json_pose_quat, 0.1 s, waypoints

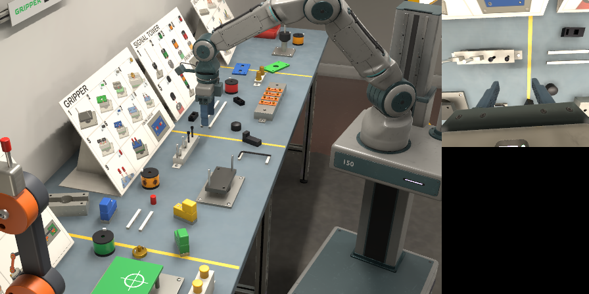R 327 -478 94, 0 0 -100, -95 -32 0, 65. Base. Camera 1646 379 899, -74 -45 -50, -52 85 0
{"arm": {"position": [0.327, -0.478, 0.094], "rotation": [0.000, -0.811, 0.585, 0.000], "gripper": 0.065}, "base": [0.000, 0.000, 0.000]}

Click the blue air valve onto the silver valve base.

{"arm": {"position": [0.429, -0.484, 0.094], "rotation": [0.000, -0.791, 0.612, -0.001], "gripper": 0.072}}
